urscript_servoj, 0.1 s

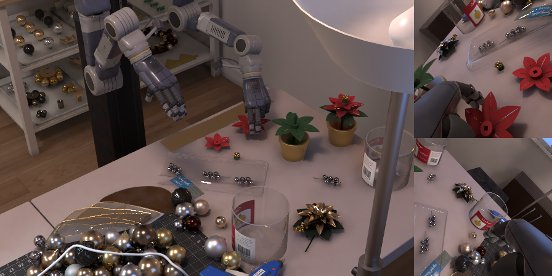R joints 20 7 -1 134 12 -105 -12, 375 -258 271, 0 0 -100, 100 0 0, 96, tips 15 -12 123, 21 106 124, 4 106 125, -13 107 122, -28 104 102. L joints -8 -5 -2 92 23 -56 -40, 413 76 38, 2 -1 -100, -75 66 -2, 72, tips 15 -5 125, 23 -91 125, 7 -92 125, -10 -42 57, -22 -41 52. Torso joints 654. Base. Camera 1375 -1289 1234, -51 61 -60, 78 62 -3
servoj([0.3449, 0.1174, -0.0092, 2.3343, 0.2072, -1.8286, -0.2174]) # right
rq_move(0) # right
set_thumb([0.015, -0.012, 0.123]) # right
set_index([0.021, 0.106, 0.124]) # right
set_middle([0.004, 0.106, 0.125]) # right
set_ring([-0.013, 0.107, 0.122]) # right
set_little([-0.028, 0.104, 0.102]) # right
servoj([-0.1379, -0.0795, -0.0331, 1.6023, 0.4008, -0.9705, -0.6933]) # left
rq_move(65) # left
set_thumb([0.015, -0.005, 0.125]) # left
set_index([0.023, -0.091, 0.125]) # left
set_middle([0.007, -0.092, 0.125]) # left
set_ring([-0.010, -0.042, 0.057]) # left
set_little([-0.022, -0.041, 0.052]) # left
set_torso([0.654])
set_base([0.000, 0.000, 0.0000])

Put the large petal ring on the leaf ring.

servoj([-0.1377, -0.0780, -0.0336, 1.6430, 0.3896, -1.0102, -0.6730]) # left
rq_move(104) # left
set_thumb([0.015, -0.019, 0.125]) # left
set_index([0.023, -0.084, 0.126]) # left
set_middle([0.007, -0.086, 0.125]) # left
set_ring([-0.010, -0.042, 0.056]) # left
set_little([-0.022, -0.042, 0.051]) # left
